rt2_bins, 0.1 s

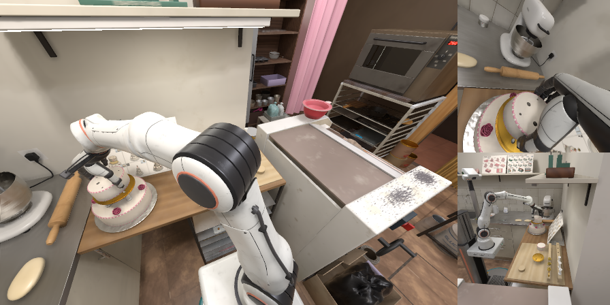R 557 455 1102, 5 -4 -100, 61 79 0, 105, tips 22 4 176, 30 130 178, 6 130 178, -18 126 172, -40 128 155. Base. Camera 20 129 1599, 70 -26 -66, -35 -94 0

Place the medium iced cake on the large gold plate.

0 128 129 131 128 127 128 86 128 128 128 128 128 128 128 128 128 128 128 128 128 128 128 128 128 128
